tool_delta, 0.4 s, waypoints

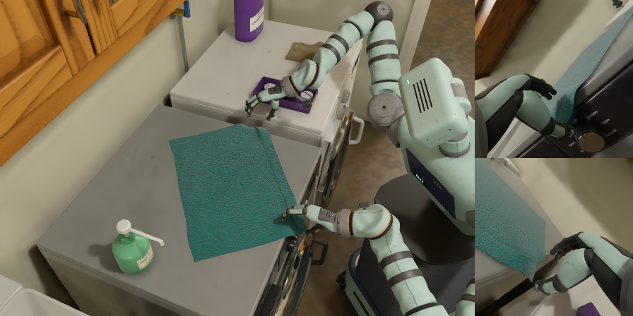R 44 856 1012, -34 94 -2, -94 -34 -5, 52, tips 13 7 105, 18 72 106, 3 72 105. L 127 882 617, -53 83 18, 79 56 -26, 62, tips 13 -2 104, 18 -76 105, 4 -76 105. Camera 892, -2 72 69, 100 3 0

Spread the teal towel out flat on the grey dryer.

R500500500500500500501t500500500i500501500m500500500 L501499501500500500489t500495500i500505500m500505500
